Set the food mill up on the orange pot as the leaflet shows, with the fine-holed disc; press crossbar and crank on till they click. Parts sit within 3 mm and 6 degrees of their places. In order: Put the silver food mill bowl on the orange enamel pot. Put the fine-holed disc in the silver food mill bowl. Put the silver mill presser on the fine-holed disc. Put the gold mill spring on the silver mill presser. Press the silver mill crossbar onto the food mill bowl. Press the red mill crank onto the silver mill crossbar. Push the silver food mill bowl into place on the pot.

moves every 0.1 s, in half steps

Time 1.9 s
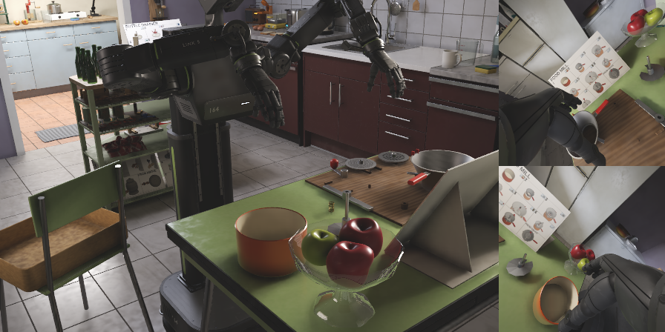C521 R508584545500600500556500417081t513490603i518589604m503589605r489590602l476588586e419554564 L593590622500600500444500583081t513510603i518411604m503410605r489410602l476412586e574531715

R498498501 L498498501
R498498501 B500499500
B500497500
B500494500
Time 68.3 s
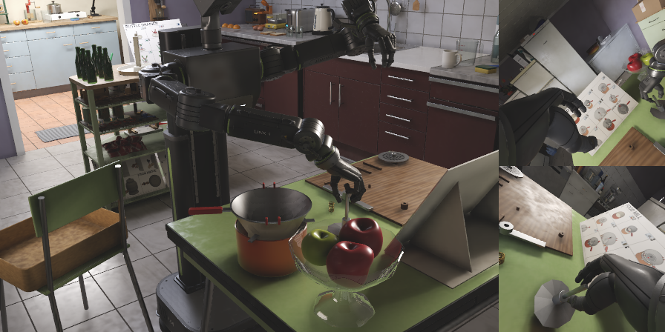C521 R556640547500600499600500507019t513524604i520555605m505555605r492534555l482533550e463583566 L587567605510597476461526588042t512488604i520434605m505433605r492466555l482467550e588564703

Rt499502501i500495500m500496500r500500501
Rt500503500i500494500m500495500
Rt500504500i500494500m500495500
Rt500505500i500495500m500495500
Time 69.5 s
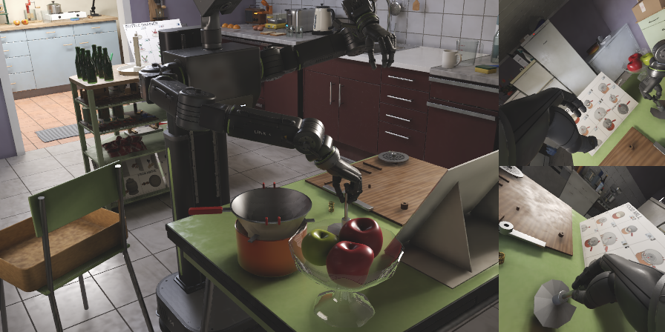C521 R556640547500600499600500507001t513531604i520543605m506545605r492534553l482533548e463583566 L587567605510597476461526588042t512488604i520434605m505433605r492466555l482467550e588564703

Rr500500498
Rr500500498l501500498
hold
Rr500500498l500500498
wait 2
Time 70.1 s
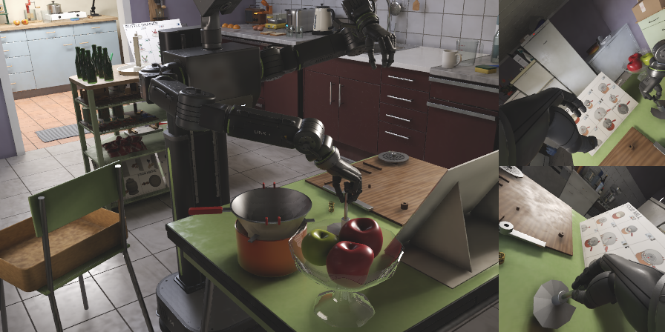C521 R556640547500600499600500507000t513531604i520542605m506545606r492533550l482533545e463583566 L587567605510597476461526588042t512488604i520434605m505433605r492466555l482467550e588564703

R498474501r500501498l500501499
R498446501e499470498
R497410502e499450498
R494386502e493436500
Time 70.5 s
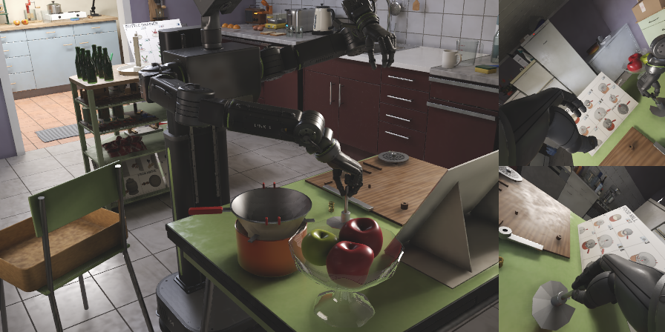C521 R556633547500600499600500507000t513531604i520542605m506545606r492534548l482534544e462579565 L587567605510597476461526588042t512488604i520434605m505433605r492466555l482467550e588563703

R486372497502504499500
R476368489502510499500i499497499m499495497r500501499l500500499
R455376479502512499500
R434388469500514500500
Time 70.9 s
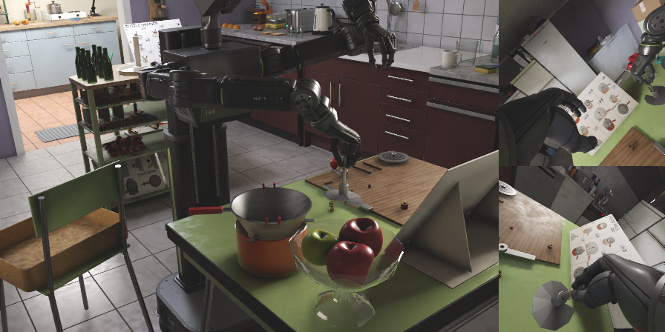C521 R553613545501600500600499503000t513531604i520543605m505545605r492535548l482534544e458568564 L587567606510597476461526588042t512488604i520434605m505433605r492466555l482467550e588563703

R412408460500512500500e424450482
R395428452501512502500e414458482
R384450446501514502500
R379466442501514502500
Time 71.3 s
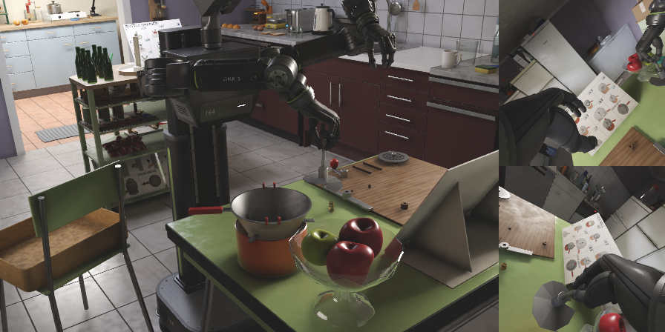C521 R538600538501600500600499495000t513531604i520542605m505545605r492535548l482534543e444560561 L587567605510597476461526588042t512488604i520434605m505433605r492466555l482467550e588563703

R375482440501514502500
R375496440500514500500
R382518443500512500500e407514493
R394540450501512502500
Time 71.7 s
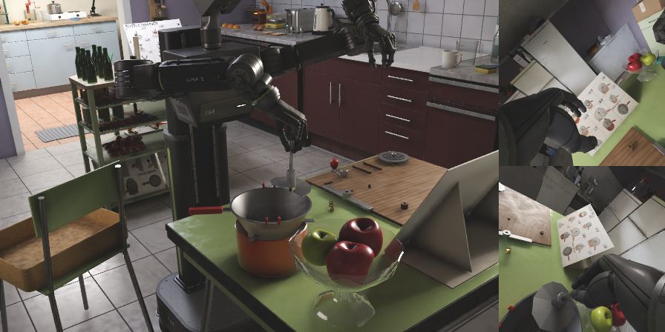C521 R518598528501600499599499487000t513531604i520542605m505545605r492535548l482534543e426561559 L587567605510597476461526588042t512488604i520434605m505433605r492466555l482467550e588564703

R418564462501512502500
R445580474501510502500
R470576486
R485564495
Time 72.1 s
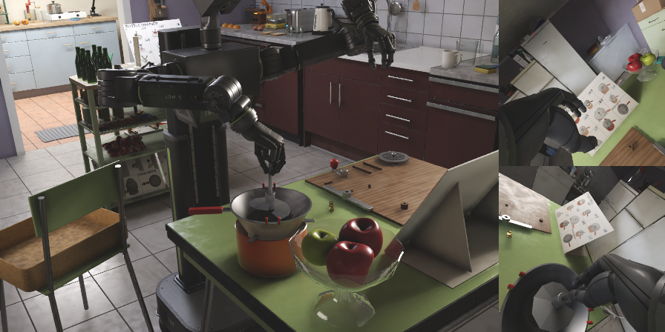C521 R507610523500600500598500482000t513531604i520542605m505545605r492535548l482534543e418566559 L587567605510597476461526588042t512488604i520434605m505433605r492466555l482467550e588564703

R494540502500502500500
R497520502
hold
Rt499508498
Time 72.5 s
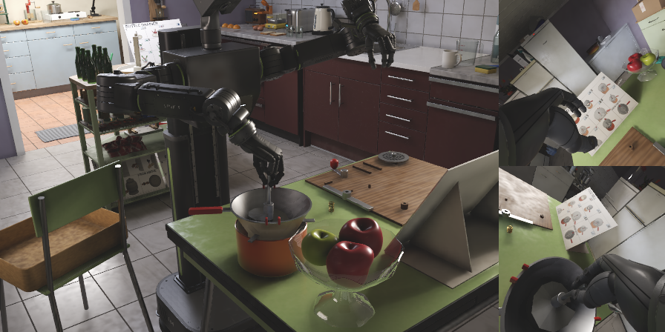C521 R507615522500600500598500481000t514531604i520542605m505545605r492535548l482534543e417569558 L587567605510597476461526588042t512488604i520434605m505433605r492466555l482467550e588564703

hold
hold
hold
R499498503
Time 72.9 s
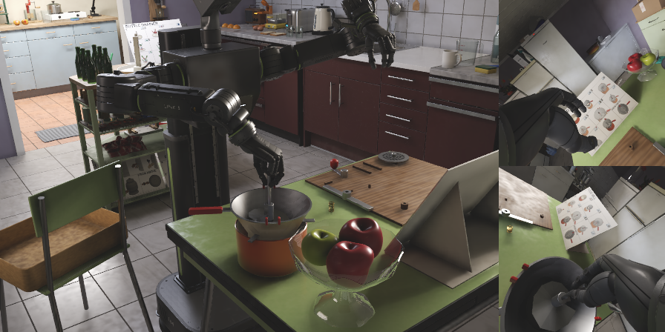C521 R507615522500600500598500481000t513532604i520542605m505545605r492535548l482534543e417569558 L587567605510597476461526588042t512488604i520434605m505433605r492466555l482467550e588564703

R502498503
hold
hold
hold
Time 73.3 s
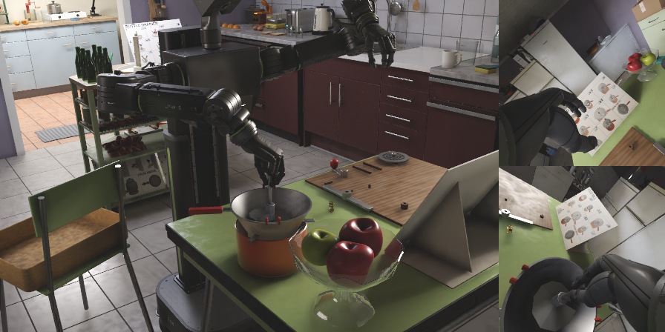C521 R507615523500600500598500481000t513532604i520542605m505545605r492535548l482534543e417569558 L587567605510597476461526588042t512488604i520434605m505433605r492466555l482467550e588564703

hold
R498500501
R501502502
hold
R504504502
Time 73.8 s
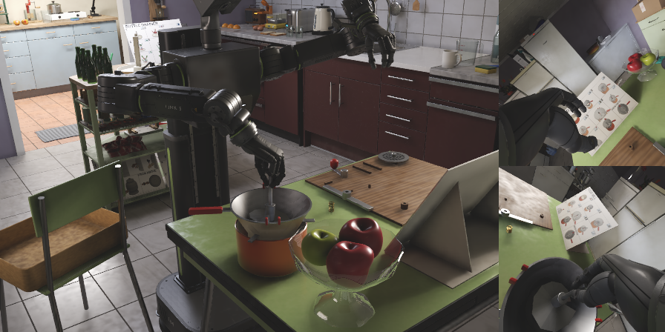C521 R508616522500600500598500481000t513532604i520542605m505545605r492535548l482534543e418569558 L587567605510597476461526588042t512488604i520434605m505433605r492466555l482467550e588564703

R504504502
R504504502
R503506501
R501508502
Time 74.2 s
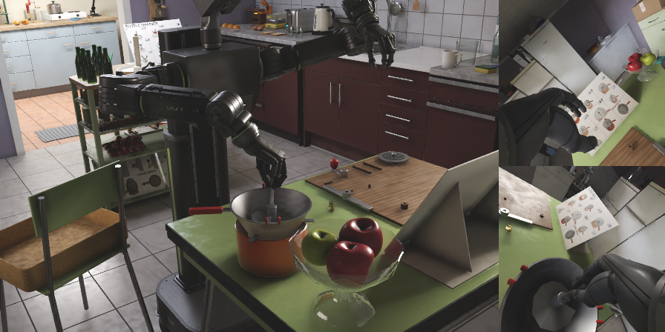C521 R508617522500600500598500481000t513532604i520542605m505545605r492535548l482534543e418569558 L587567605510597476461526588042t512488604i520434605m505433605r492466555l482467550e588564703

R501510502e509498499
R499512503
R497512502
R494510502500500496500
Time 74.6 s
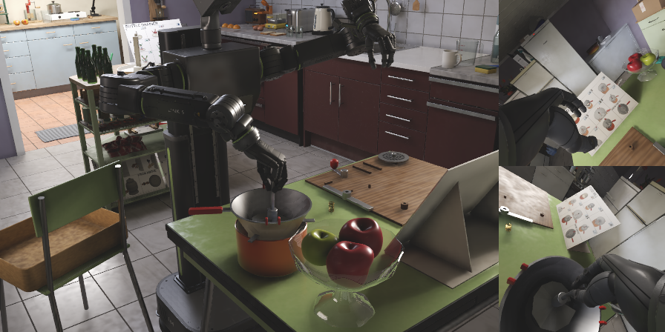C521 R509619523500600500598500481000t513532604i520542605m505545605r492535548l482534543e419569558 L587567605510597476461526588042t512488604i520434605m505433605r492466555l482467550e588564703

R492510503
R492510503500500493500
R492510503500500493500
R492510503
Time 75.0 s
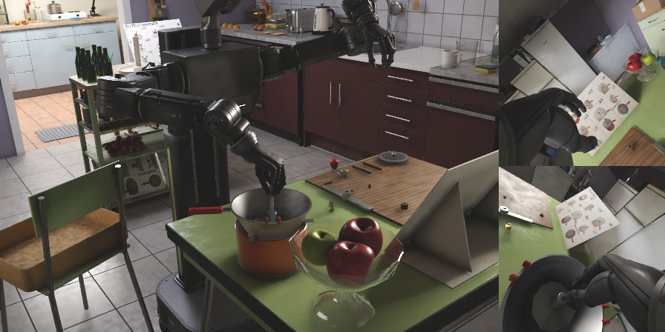C521 R508621523503600500598497481000t513532604i520542605m505545605r492535548l482534543e417571558 L587567605510597476461526588042t512488604i520434605m505433605r492466555l482467550e588564703

R494506502
R497502502499500498500
hold
hold
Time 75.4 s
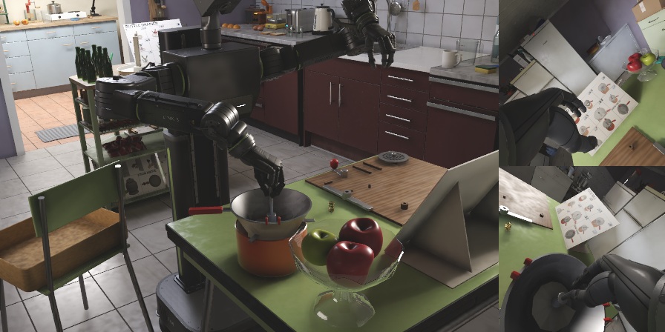C521 R507622523505600500598495481000t513532604i520542605m505545605r492535548l482534543e416572558 L587567605510597476461526588042t512488604i520434605m505433605r492466555l482467550e588564703

hold
Rt499504499i499499500m500497499
Rt500499500i500499500m500499500
R498496501i500501500m500501500
Rt500498500i500502500m500502500
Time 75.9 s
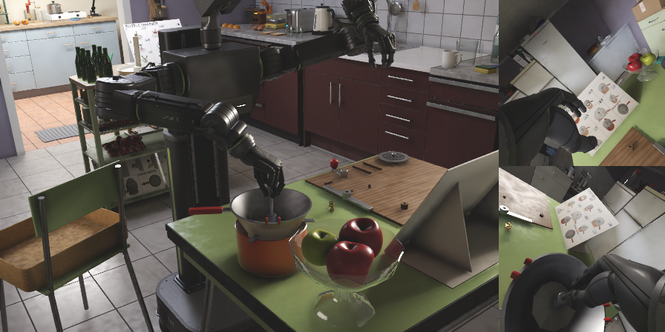C521 R507622523505600500598495481002t513530605i520543606m505546606r492535548l482534543e415572558 L587567605510597476461526588042t512488604i520434605m505433605r492466555l482467550e588564703

R498496501t500498500i501506501m500503500
Ri501506500m500503499
Rt500493499i500515499m500508499r500499502l500499502
Rt500488500i500516499m500513500r500499505l500499504
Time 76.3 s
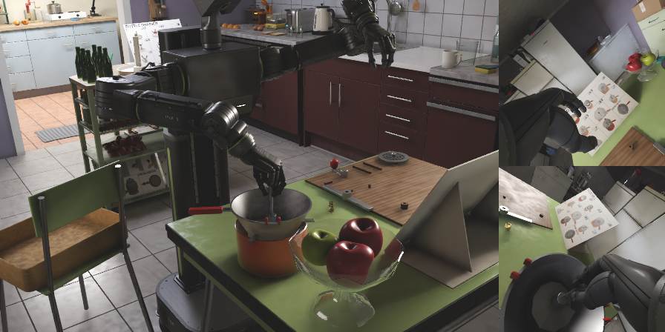C521 R507622523505600500598495481009t513527605i520548606m505550605r492535548l482534544e415572558 L587567605510597476461526588042t512488604i520434605m505433605r492466555l482467550e588564703

Rt500483500i500519500m500517501
Rt500488500m500512500
Rt500494500r500500502l501500501
Rr500500503l501500503
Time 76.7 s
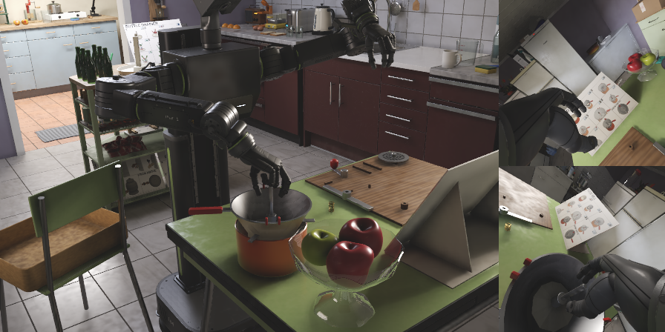C521 R507622523505600500598495481041t513512605i520566606m505566605r492534553l482533547e415572558 L587567605510597476461526588042t512488604i520434605m505433605r492466555l482467550e588564703

hold
R498486501t500497500i499503500m500503501l500500501
R498462501t500495500i499505500m500505501l500500501
R502444506500498500500m500505500
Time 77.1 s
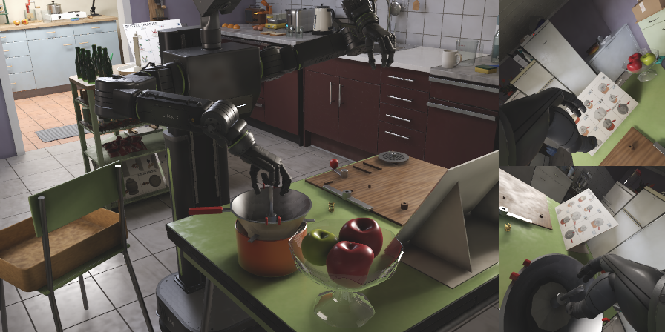C521 R507620522505600500598495481046t513510605i520569606m505569606r492534555l482533550e415571558 L587567605510597476461526588042t512488604i520434605m505433605r492466555l482467550e588564703

R507440515500492500500
R521456532500486500500
R534480552500480500500
R550504573498476501500e536494496
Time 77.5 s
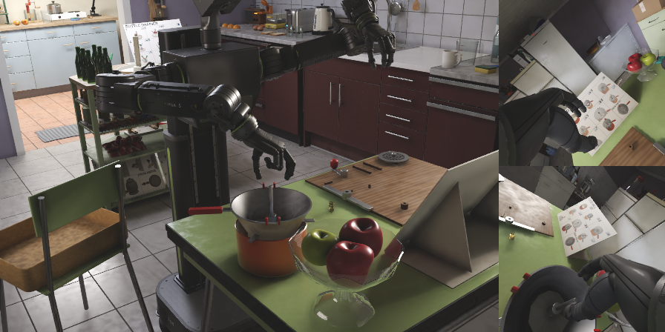C521 R510612526505600500599495487052t513507605i520571606m505572605r492534555l482533550e417569558 L587567605510597476461526588042t512488604i520434605m505433605r492466555l482467550e588564703

R562526588499470503500e547500496
R569538598499468503500e554506496
R571544602501466502500e562516496
R572546604501466502500e565518498
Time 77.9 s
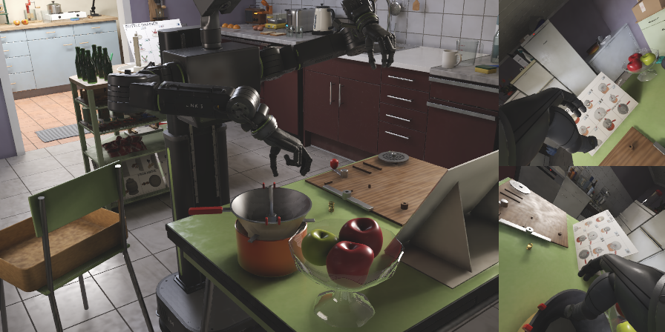C521 R521618541503600500600497504052t513507605i520571606m505572605r492534555l482533550e425569558 L587567605510597476461526588042t512488604i520434605m505433605r492466555l482467550e588563703

R572548604500466500500
R572548604500466500500
R571548606498464501500
R571546606498464501500e589528512
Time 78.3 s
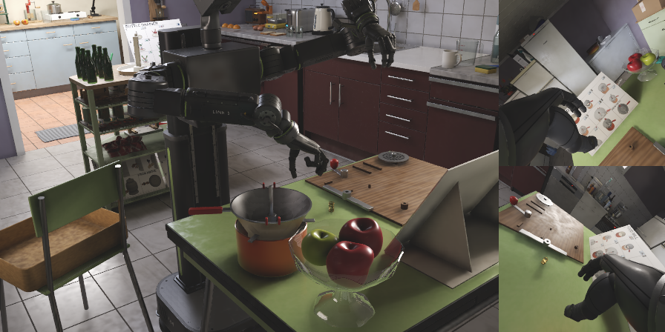C521 R533626558502600500597498524052t513507605i520571606m505572605r492534555l482533550e437573558 L587567605510597476461526588042t512488604i520434605m505433605r492466555l482467550e588563703

R573546605500464500500e587528517
R571548602500466500500
R570552600500466500500
R560560590498468501500
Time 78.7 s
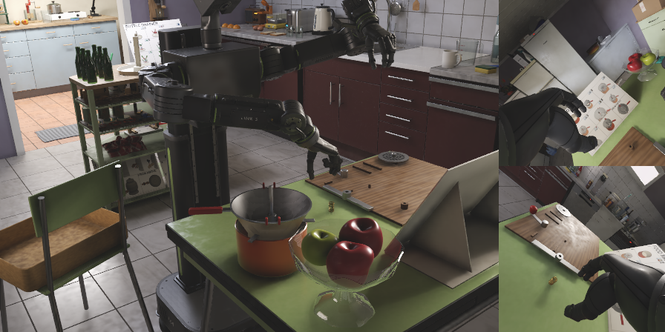C521 R545634575501600500590499543052t513507605i520571606m505572605r492534555l482533550e452578561 L587567605510597476461526588042t512488604i520434605m505433605r492466555l482467550e588563703

R546568570500470500500
R529570548500478500500
R514562525e528542518
R505546511500494500500e515526512
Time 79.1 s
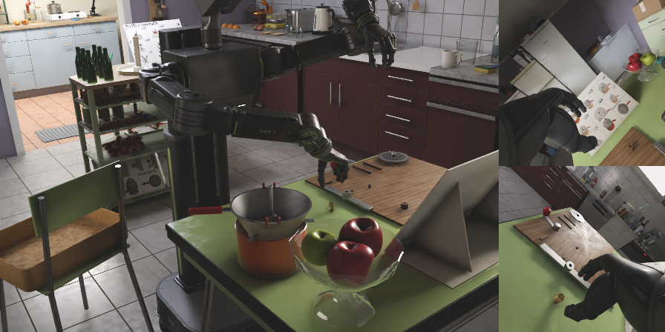C521 R552645584500600500583500555052t513507605i520571606m505572605r492534555l482533550e461586565 L587567605510597476461526588042t512488604i520434605m505433605r492466555l482467550e588563703

R499528503
hold
hold
hold
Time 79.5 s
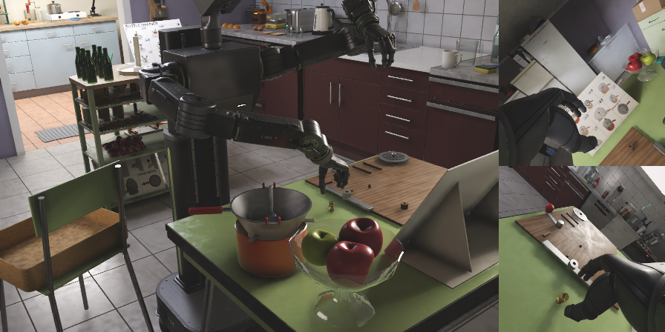C521 R552649585500600500583500556052t513507605i520571606m505572605r492534555l482533550e462588566 L587567605510597476461526588042t512488604i520434605m505433605r492466555l482467550e588563703

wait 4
R496498500
hold
hold
hold
R496518500t500503500i500499500m500497500
